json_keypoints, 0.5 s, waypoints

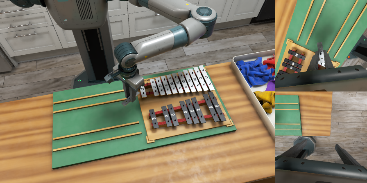R 480 -364 1141, 0 0 -100, 0 -100 0, 128. L 544 235 903, 1 0 -100, -73 -68 -1, 21. Base. Camera 1095 259 1727, -57 1 -82, 6 100 -3
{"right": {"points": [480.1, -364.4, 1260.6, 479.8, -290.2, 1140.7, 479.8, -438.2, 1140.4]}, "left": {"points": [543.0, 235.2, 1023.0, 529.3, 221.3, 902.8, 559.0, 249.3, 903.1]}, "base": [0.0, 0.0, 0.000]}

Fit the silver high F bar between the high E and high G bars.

{"right": {"points": [480.0, -364.0, 1260.7, 479.7, -289.9, 1140.8, 479.7, -437.9, 1140.6]}, "left": {"points": [480.6, 308.4, 1018.9, 481.5, 298.1, 898.9, 479.9, 318.0, 898.9]}}
